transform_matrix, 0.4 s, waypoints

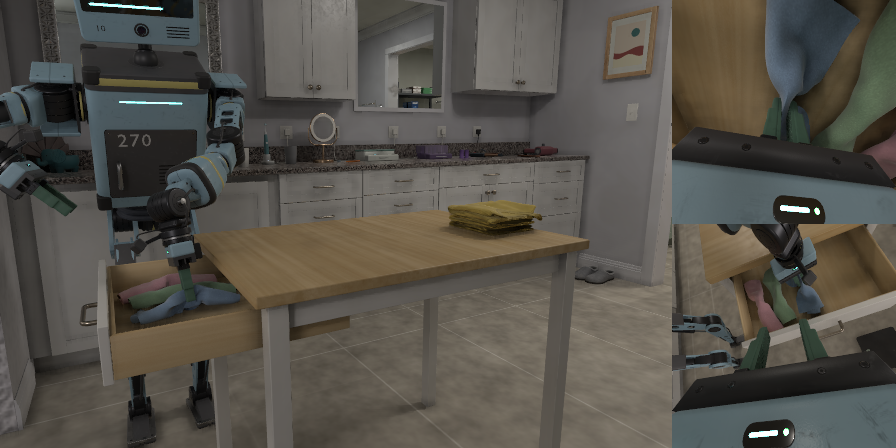R 522 -223 884, 10 71 -69, 99 -13 0, 42. L 615 0 677, 23 11 -97, -97 1 -23, 9. Base. Camera 1630 -150 1017, -87 45 -18, 46 89 -1
right matrix: 0.090 0.991 0.097 0.522 0.687 -0.132 0.714 -0.223 0.721 0.002 -0.693 0.884; gripper: 0.042
left matrix: 0.019 -0.974 0.227 0.615 -0.994 0.006 0.109 0.000 -0.107 -0.228 -0.968 0.677; gripper: 0.009
base: 0.000 0.000 0.000

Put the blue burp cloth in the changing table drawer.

right matrix: 0.090 0.992 0.093 0.522 0.691 -0.129 0.711 -0.223 0.717 0.000 -0.697 0.885
left matrix: 0.011 -0.973 0.231 0.615 -0.997 0.008 0.080 -0.001 -0.079 -0.231 -0.970 0.670
